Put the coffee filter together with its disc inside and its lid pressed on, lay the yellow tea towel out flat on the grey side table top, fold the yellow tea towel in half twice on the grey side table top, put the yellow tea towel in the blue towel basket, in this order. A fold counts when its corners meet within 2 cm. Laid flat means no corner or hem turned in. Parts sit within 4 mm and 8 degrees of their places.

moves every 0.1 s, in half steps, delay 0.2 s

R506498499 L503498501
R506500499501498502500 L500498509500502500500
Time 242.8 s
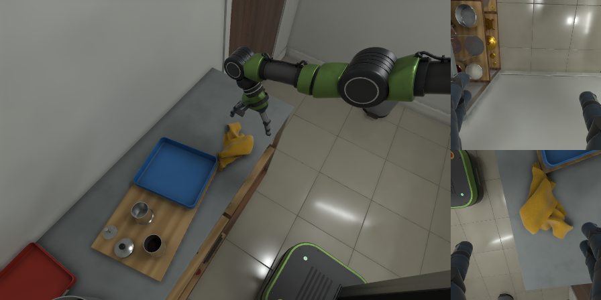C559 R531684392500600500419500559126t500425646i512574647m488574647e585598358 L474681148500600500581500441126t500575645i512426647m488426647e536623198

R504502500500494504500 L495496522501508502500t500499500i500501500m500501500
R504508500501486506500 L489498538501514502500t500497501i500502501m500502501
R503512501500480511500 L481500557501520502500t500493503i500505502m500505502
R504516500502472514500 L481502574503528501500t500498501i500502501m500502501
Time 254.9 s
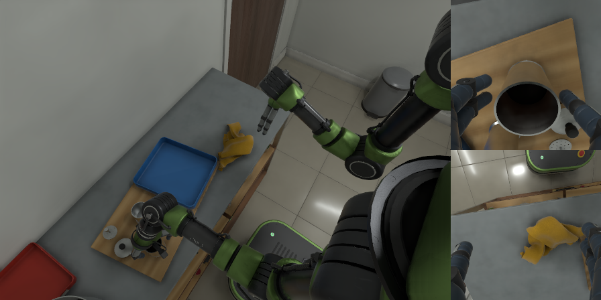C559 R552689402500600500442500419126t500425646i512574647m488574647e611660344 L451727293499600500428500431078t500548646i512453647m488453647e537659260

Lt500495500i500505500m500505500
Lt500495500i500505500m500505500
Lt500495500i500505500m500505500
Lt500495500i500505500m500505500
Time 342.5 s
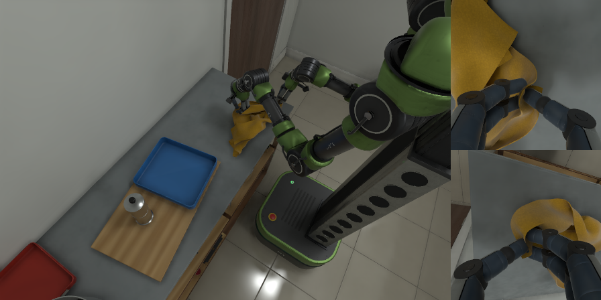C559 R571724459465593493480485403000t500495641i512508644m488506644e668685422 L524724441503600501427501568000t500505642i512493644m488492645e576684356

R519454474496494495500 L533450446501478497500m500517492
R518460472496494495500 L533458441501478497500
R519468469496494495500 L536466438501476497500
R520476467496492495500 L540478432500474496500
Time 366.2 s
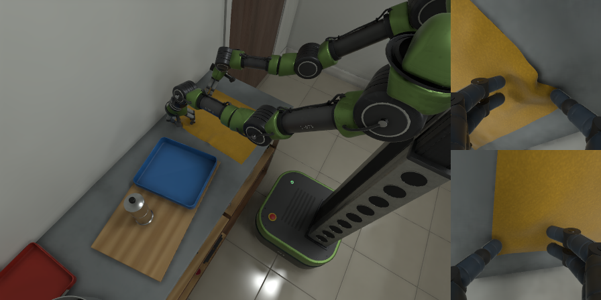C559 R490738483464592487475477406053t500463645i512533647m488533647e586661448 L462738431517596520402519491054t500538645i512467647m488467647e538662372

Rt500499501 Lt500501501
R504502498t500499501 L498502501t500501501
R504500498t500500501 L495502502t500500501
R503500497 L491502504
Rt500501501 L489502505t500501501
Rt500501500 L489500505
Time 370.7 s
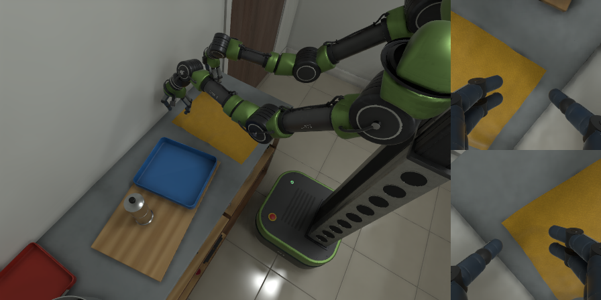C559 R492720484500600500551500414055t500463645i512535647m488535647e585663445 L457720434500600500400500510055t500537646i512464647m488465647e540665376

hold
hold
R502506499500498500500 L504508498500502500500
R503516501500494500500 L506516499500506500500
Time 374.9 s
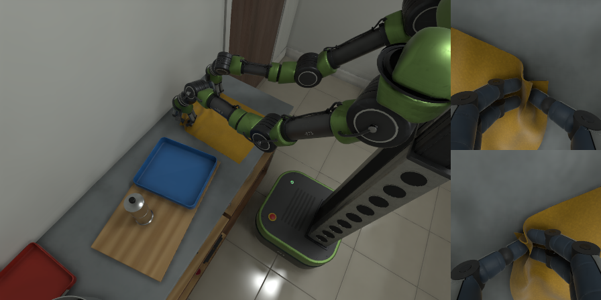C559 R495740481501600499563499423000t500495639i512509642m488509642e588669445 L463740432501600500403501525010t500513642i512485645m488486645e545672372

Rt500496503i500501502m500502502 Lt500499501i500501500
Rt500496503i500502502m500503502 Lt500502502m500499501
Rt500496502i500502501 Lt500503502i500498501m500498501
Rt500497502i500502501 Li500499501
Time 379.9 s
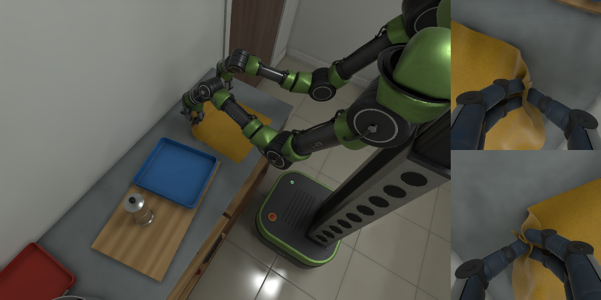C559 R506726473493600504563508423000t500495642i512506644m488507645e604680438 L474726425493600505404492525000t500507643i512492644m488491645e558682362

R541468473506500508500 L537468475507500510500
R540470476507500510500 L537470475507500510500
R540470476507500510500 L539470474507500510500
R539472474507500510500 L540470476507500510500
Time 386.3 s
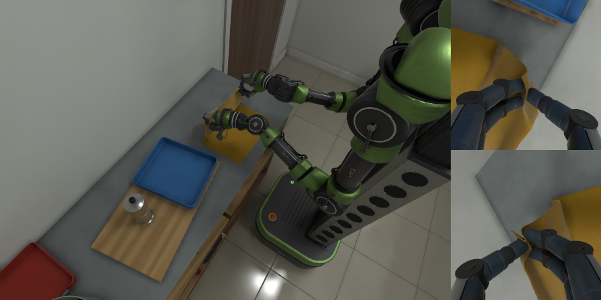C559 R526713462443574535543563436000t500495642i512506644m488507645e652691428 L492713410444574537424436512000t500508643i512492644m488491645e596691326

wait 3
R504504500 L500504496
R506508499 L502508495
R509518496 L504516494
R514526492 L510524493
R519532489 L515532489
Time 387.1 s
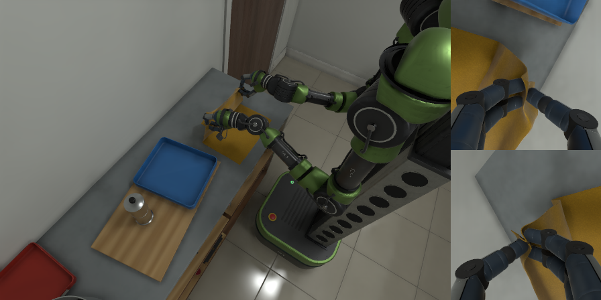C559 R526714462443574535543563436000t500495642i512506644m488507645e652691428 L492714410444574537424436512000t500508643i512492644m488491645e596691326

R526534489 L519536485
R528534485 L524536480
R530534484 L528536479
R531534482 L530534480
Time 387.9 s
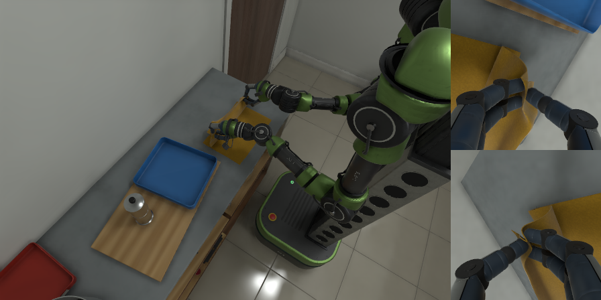C559 R533724457443574536543563436000t500495642i512506644m488507645e659691428 L498724406444574537424436512000t500508643i512492644m488491645e601689320

R531532482 L530530480
R533532481 L530532480
R536532482 L530532480
R535530484 L529530481
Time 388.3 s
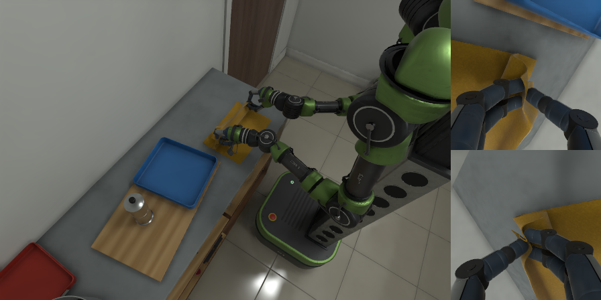C559 R537729454443574536543564436000t500495642i512506644m488507645e662690429 L503729403444574537424436512000t500508643i512492644m488491645e604688316

R534528487 L527528481
R525520491 L521520484
R517514494 L514514487
hold
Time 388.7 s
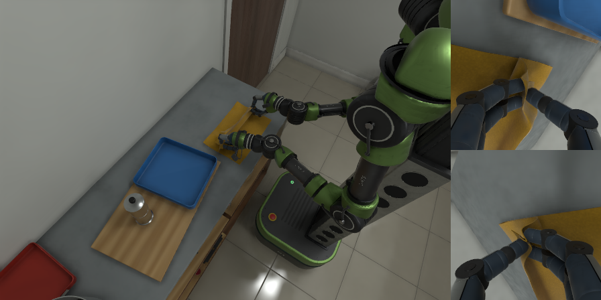C559 R543734451443574536543564436000t500495642i512506644m488507645e666689431 L507734400444574537424436512000t500508643i512492644m488491645e606687313

R506504499
hold
hold
hold
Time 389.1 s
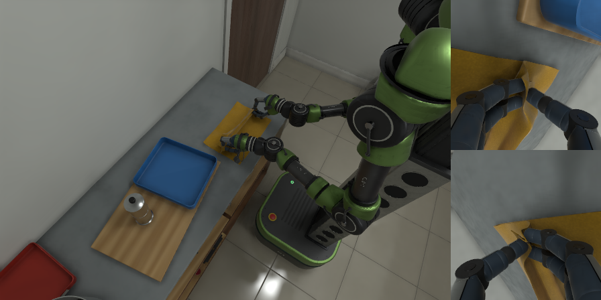C559 R544736450443574535543563436000t500495642i512506644m488507645e667689431 L509736399444574537424436512000t500508643i512492644m488491645e607686311

hold
R509502500 L506502493
R514504496 L510504489
R521506493 L518506486
R526506489 L520506482
R524506489 L521506484
R520506491 L516506486
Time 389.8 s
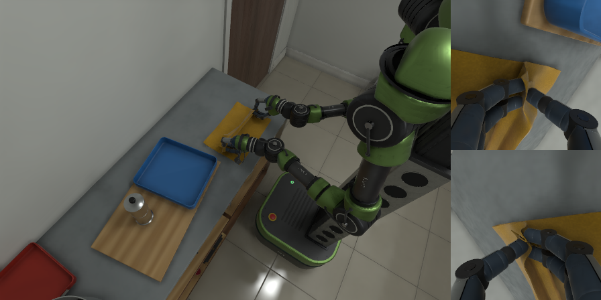C559 R545736450443574535543563436000t500495642i512506644m488507645e668689431 L510736398444574537424436512000t500508643i512492644m488491645e607686310

hold
hold
R505500502t500512494i500490495m500490495 Lt500486493i500511495m500513495
R504498505t500499501i500501500m500501500 L499498498t500500499i500499500m500501500
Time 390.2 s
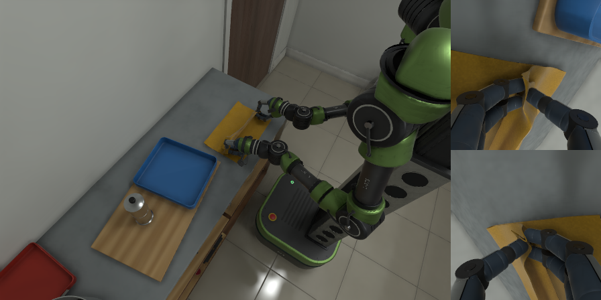C559 R548737448443574535543563436000t500495642i512506644m488507645e670688433 L513737396444574537424436512000t500507643i512492644m488491645e608685308

R501496508t500488504i500510502m500509502 L497496497t500509503i500492502m500493502
R500494509t500488504m500509502 L495492498t500511503i500491502m500493501
R497492508t500482503i500514502m500514502 L493492499t500515503i500487502m500488501
R496490506t500494501i500505501m500505501 L494492501t500506501i500495501m500495501
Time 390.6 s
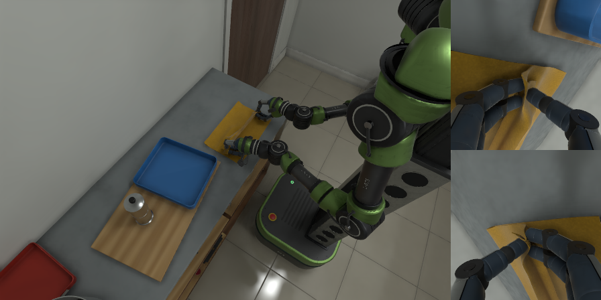C559 R548737448443574536543563436000t500492643i512509645m488510645e670688433 L513737396444574537424436512003t500510643i512490645m488489646e608685308

R496490506t500490500i500510500m500510500 L492492501t500509500i500491500m500491500
R495490509t500498500i500503500m500503500 L492492501t500503500i500496500m500496500
R496490506t500492500i500509500m500509500 L494492501t500508500i500491500m500491500
R495492504 L494492501i500494500m500494500
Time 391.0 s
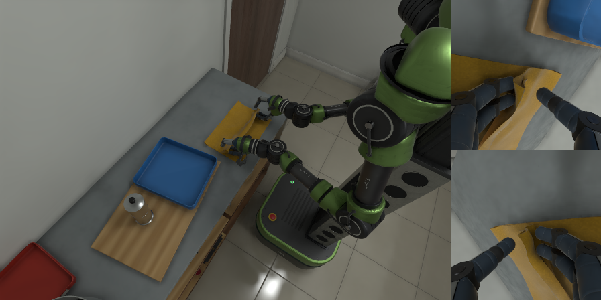C559 R548736450444574536543563436025t500478646i512520647m488520647e670688432 L511736396444574537424436512025t500522646i512480647m488480647e609685308

hold
hold
hold
hold
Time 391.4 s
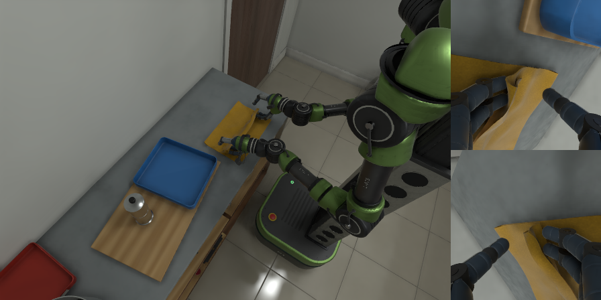C559 R547734451444574536543563436041t500471646i512528647m488528647e670688431 L510735396444574537424436512041t500529646i512472647m488472647e609685309

R503496497497500497500t500497500i500503500m500503500 L504494500498500495500t500503500i500497500m500497500
R503492492492498493500 L508490503495500489500t500504500i500496500m500496500
R502490486488498488500t500494500i500505500m500505500 L511486506494502483500t500506500i500494500m500494500
R503490483484498483500t500497500i500503500m500503500 L514488507493502479500t500503500i500497500m500497500
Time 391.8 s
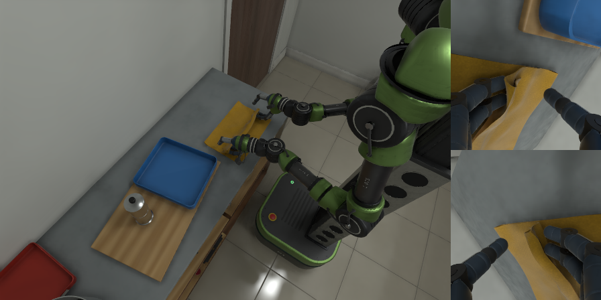C559 R547734450444575535543562435045t500469646i512530647m488530647e670688431 L510734396445575536423437512044t500531646i512470647m488470647e609685309

R502490484481498482500t500494500i500506500m500506500 L514488507491502475500t500506500i500494500m500494500
R502490486480498480500t500497500i500503500m500503500 L515490509490502474500t500503500i500496500m500496500
R500490485479496479500t500493500i500507500m500507500 L514494511490504472500t500507500i500493500m500493500
R498492481477496478500t500497500i500503500m500503500 L514496511489504470500t500503500i500496500m500496500
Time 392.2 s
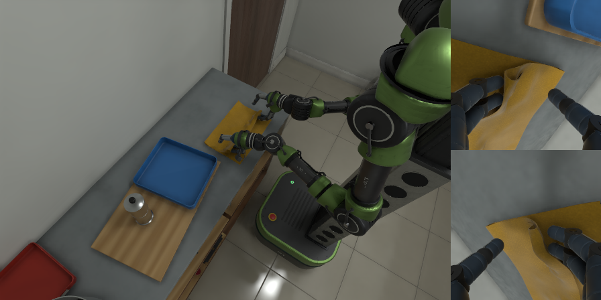C559 R547733448451583527550552430055t500463646i512535647m488535647e669689431 L513732398455583533416448515055t500537646i512465647m488465647e608686310

R496494482476496476500t500493500i500507500m500507500 L513496514490504467500t500507500i500493500m500493500
R498496481476496476500t500497500i500504500m500504500 L513496514489504466500t500504500i500496500m500496500
R496496482476496476500t500493500i500508500m500508500 L513498514489504466500t500507500i500493500m500493500
R499498483474496477500t500496500i500504500m500504500 L512500512488504468500t500504500i500496500m500496500
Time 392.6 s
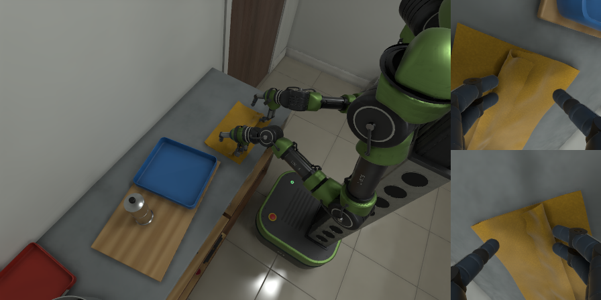C559 R547732445463592514557535425066t500457646i512541647m488541647e665690430 L515732400471591528408465520068t500543646i512458647m488458647e605688315

R495500485474496477500t500495500i500505500m500505500 L511502510488504468500t500504500i500496500m500496500
R496504486476496476500 L507504510488504468500
R493506490477498478500 L505506511491504469500
R492508493479498479500 L501506513491504471500
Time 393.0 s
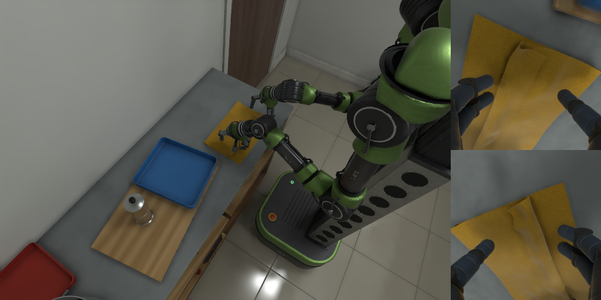C559 R547732441476597499562515423077t500452646i512547647m488547647e658691428 L517732402490597522404485523078t500548646i512453647m488453647e600690322

R495510494480498480500 L500508511490504474500
R496512495481498482500 L500512511491502475500
R496514495484498483500 L502512510492502477500
R496512495485498487500 L501512508494502481500
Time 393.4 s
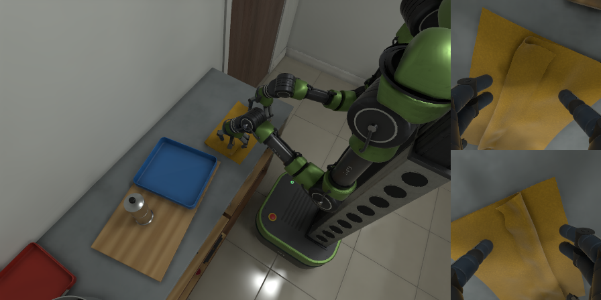C559 R546734440488598487564497423080t500451646i512548647m488548647e650691428 L518734403507598516404503526079t500549646i512453647m488453647e593691330

R497508497491498491500 L501508506
hold
R502500499 L503500501499500498500
L502498499
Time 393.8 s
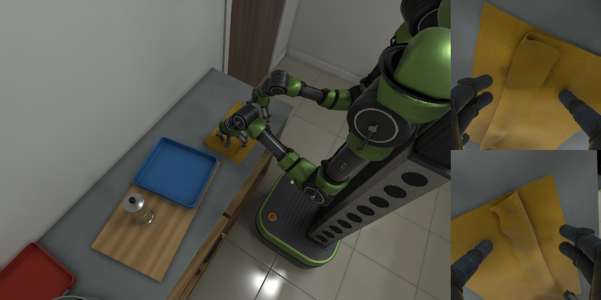C559 R545736439496598479564486425080t500451646i512548647m488548647e644691428 L518736405517598513405513527079t500549646i512453647m488453647e588691335

hold
hold
R503500501 L501500497
R505500502 L501502493
R510500502 L504502485
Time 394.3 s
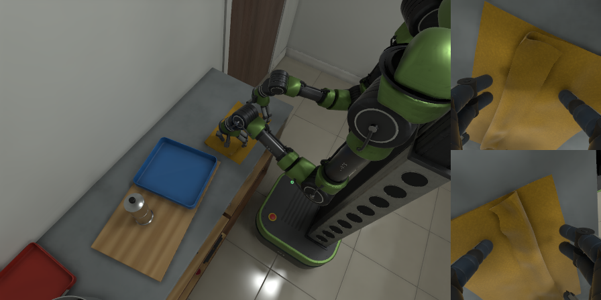C559 R545736439496598479564486425080t500451646i512548647m488548647e644691428 L518736405518598513405514527079t500549646i512453647m488453647e587691335

R513502505 L504502479
R516502506 L505502476
R517502503 L507504477
R518502501 L510504478
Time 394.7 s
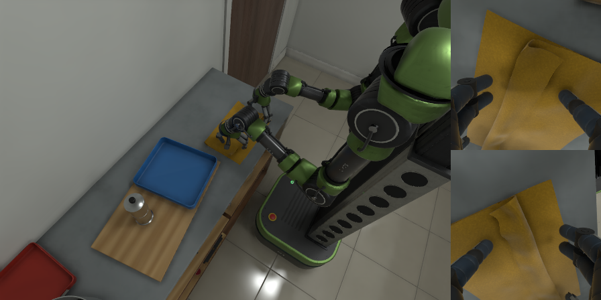C559 R547737440496598479564486425080t500451646i512548647m488548647e645691428 L518737402518598513405514527079t500549646i512453647m488453647e589691334

R520500495 L515502480
R519498494 L517498484
R518498492 L521498484
R519500489 L521498484
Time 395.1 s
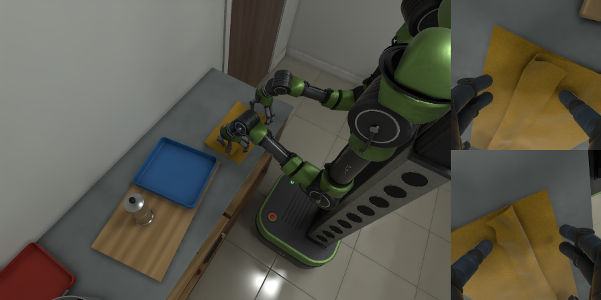C559 R550737440496598479564486425080t500451646i512548647m488548647e648691428 L520737399518598513405514527079t500549646i512453647m488453647e591691332

R518500487 L521498484
R518498487 L521498484
R517498490 L521498484
R515500493 L517496488
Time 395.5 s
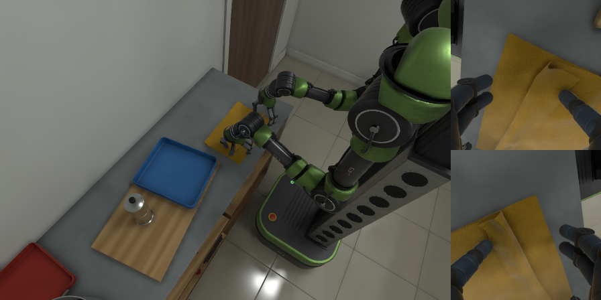C559 R552737438496598479564486425080t500451646i512548647m488548647e651691428 L523737396518598513405514527079t500549646i512453647m488453647e594691329

R511500495 L513498490
hold
hold
hold
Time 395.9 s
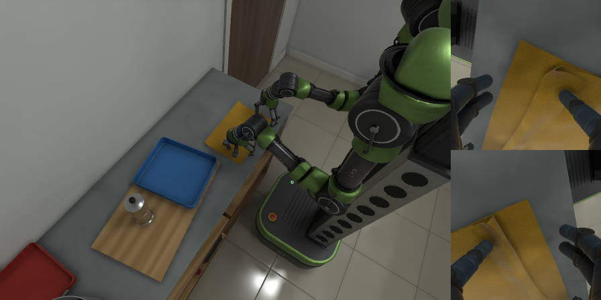C559 R555737437496598479564486425080t500451646i512548647m488548647e653691427 L526737394518598513405514527079t500549646i512453647m488453647e597691327

R502502499 L502502499
R502504499 L502506499
hold
hold
R505500498 L505500496
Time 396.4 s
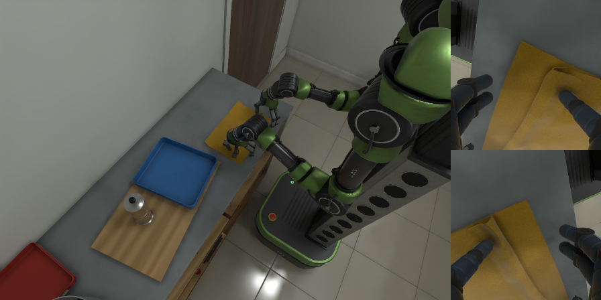C559 R555737437496598479564486425080t500451646i512548647m488548647e653691427 L526738394518598513405514527079t500549646i512453647m488453647e597690326

R510498493 L510500493
R516498491 L513500490
R516498491 L516500491
R513498494 L512500492
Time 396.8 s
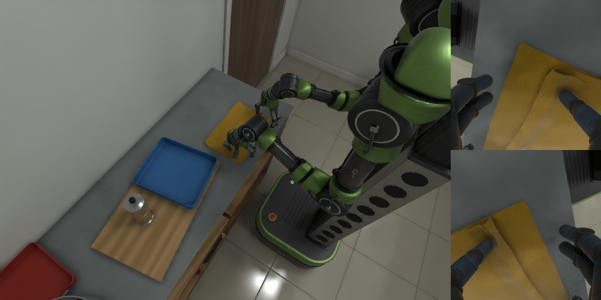C559 R556737436496598479564486425080t500451646i512548647m488548647e654691427 L527738393518598513405514527079t500549646i512453647m488453647e598690326

hold
hold
Lt500500499
hold
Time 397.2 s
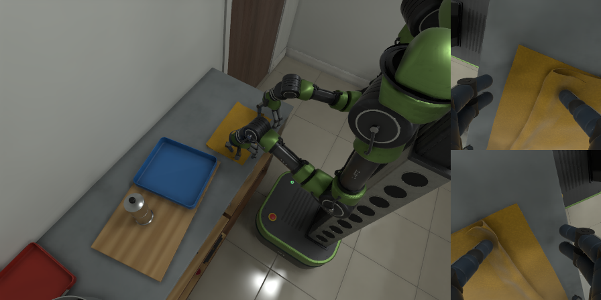C559 R557737436496598479564486425080t500451646i512548647m488548647e656691427 L528738392518598513405514527079t500549646i512453647m488453647e600690324

hold
L501496497
L501494497
R505498498 L505496496
R508498494 L509498491t500500501
R512498492 L515498489
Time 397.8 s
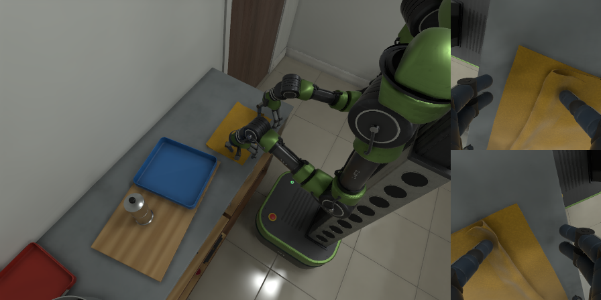C559 R557737436496598479564486425080t500451646i512548647m488548647e656691427 L528738392518598513405514527079t500549645i512453647m488453647e600690324

R514498492 L517498488
R514498492 L516498491
R515498493 L514498492
hold
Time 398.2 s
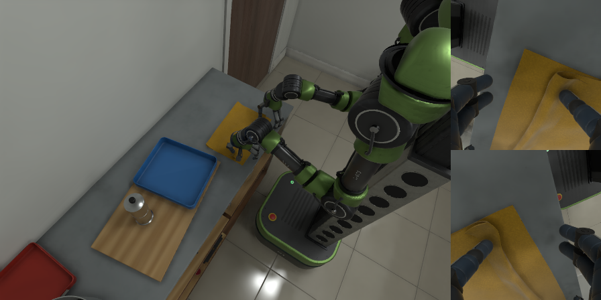C559 R559737435496598479564486425080t500451646i512548647m488548647e658691427 L530737391518598513405514527080t500549646i512453647m488453647e601690323

L507500497
hold
hold
hold
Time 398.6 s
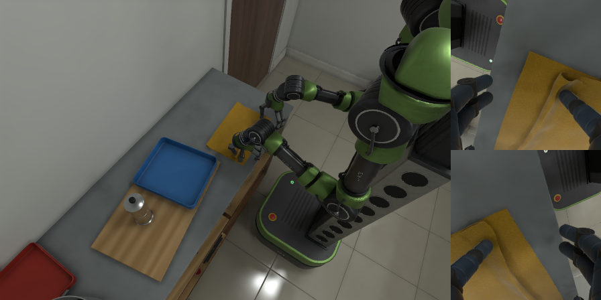C559 R560737434496598479564486425080t500451646i512548647m488548647e659691427 L531737390518598513405514527080t500549646i512453647m488453647e603689321

R503500497 L503498497
R506500495 L508498494
R510500493 L512498492t500500499
R511498495 L514498492
R512496492 L514496492
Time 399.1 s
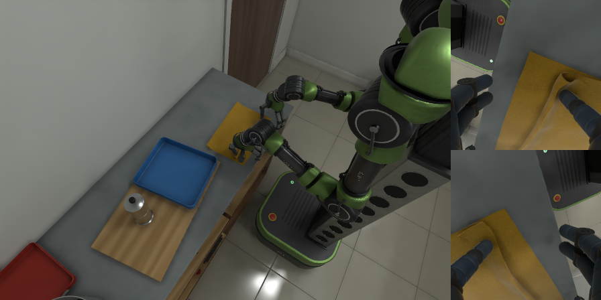C559 R561737433496598479564486425080t500451646i512548647m488548647e660690427 L532737389518598513405514527080t500549646i512453647m488453647e603689321

R510494493 L512494492
R506488495 L509486496t500500501
R502480499 L502478499
R495472504 L494472505
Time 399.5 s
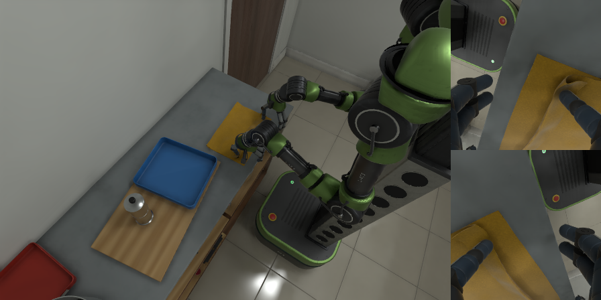C559 R562737432496598479564486425080t500451646i512548647m488548647e661690428 L534737388518598513405514527080t500549645i512453647m488453647e605688319

R488468508 L486472508
R482472513 L481476511
R478480514 L477480512
R483488512 L483486510
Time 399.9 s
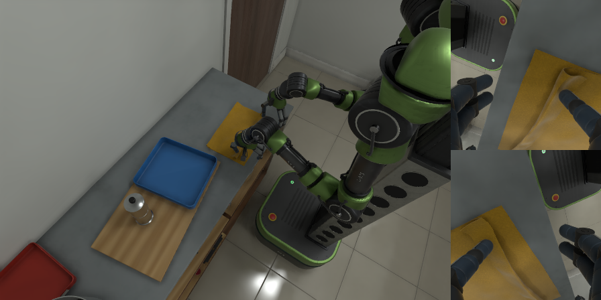C559 R561732433496598479564486425080t500451646i512548647m488548647e660690427 L533732389518598513405514527080t500549646i512453647m488453647e604689320

R492494506
hold
hold
hold
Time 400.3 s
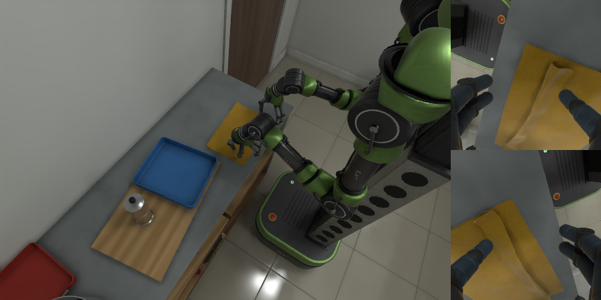C559 R558730435496598479564486425080t500451646i512548647m488548647e656691427 L530730390518598513405514527080t500549646i512453647m488453647e601690323

hold
R496502511
R492504521
R490508531
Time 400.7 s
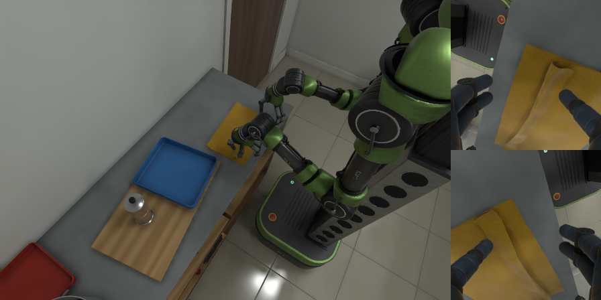C559 R558730435496598479564486425080t500451646i512548647m488548647e656691427 L530730390518598513405514527080t500549646i512453647m488453647e601690323

R491514535
R495520533
R499524527
R501524517
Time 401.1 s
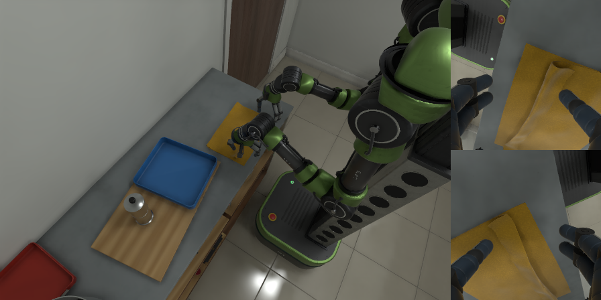C559 R557732440496598479564486425080t500451646i512548647m488548647e654691427 L530730390518598513405514527080t500549646i512453647m488453647e601690323

R503524507
R507520501
R509514496
R512506492
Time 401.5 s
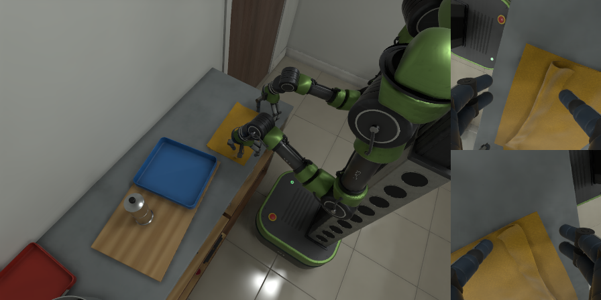C559 R556736443496598479564486425080t500451646i512548647m488548647e654691427 L530730390518598513405514527080t500549646i512453647m488453647e601690323

R513502490
R515500489
R516500486
R515496485
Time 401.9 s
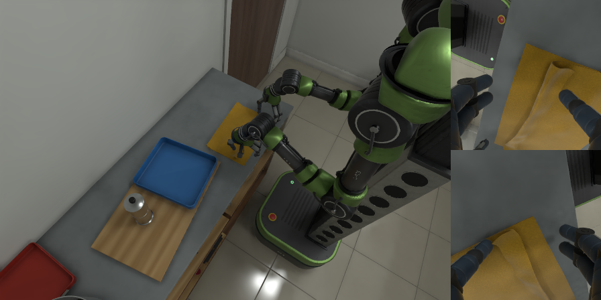C559 R558738442496598479564486425080t500451646i512548647m488548647e656691427 L530730390518598513405514527080t500549646i512453647m488453647e601690323

R514494483
R514492483
R512492484
R510492487
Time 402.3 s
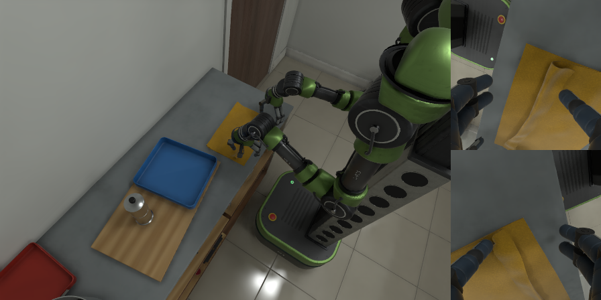C559 R560737440496598479564486425080t500451646i512548647m488548647e659691426 L530730390518598513405514527080t500549646i512453647m488453647e601690323

hold
hold
R502500499
hold
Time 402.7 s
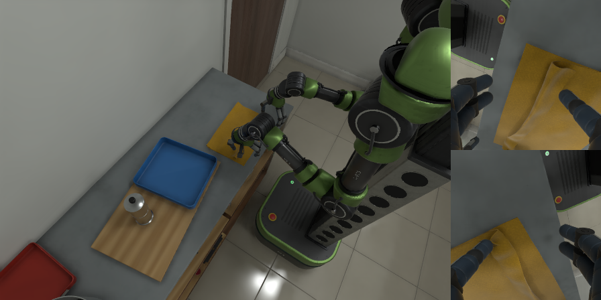C559 R562736438496598479564486425080t500451646i512548647m488548647e660690427 L530730390518598513405514527080t500549646i512453647m488453647e601690323

hold
R505500496
R508502490
R512504484
R515504480
R515502480
R515500480
